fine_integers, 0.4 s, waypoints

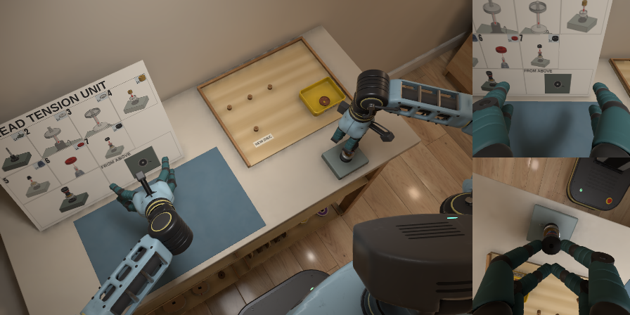R 390 -278 104, 0 0 -100, -32 95 0, 21, tips 19 -19 131, 19 19 131, -19 6 127, -19 -6 127. L 530 222 151, 82 0 -57, 0 -100 0, 112, tips 19 66 131, 19 -66 131, -19 -66 131, -19 66 131. Base. Camera 109 214 1062, 36 -21 -91, -50 -86 0
39000,-27847,10435,5129,-30958,-15,2148,1856,-1862,13056,1857,1906,13078,-1857,552,12678,-1857,-610,12656,53009,22238,15098,-27768,-34,-14605,11170,1855,6608,13105,1857,-6612,13102,-1857,-6611,13103,-1857,6613,13102,0,0,0

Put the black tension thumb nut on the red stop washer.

39182,-28634,10282,-790,-31384,-81,647,1853,-534,12615,1857,-510,12041,-1857,-286,12284,-1857,294,12215,53037,22208,15093,-27768,-31,-14600,11170,1855,6608,13105,1857,-6612,13102,-1857,-6611,13103,-1857,6612,13102,-2,0,-1
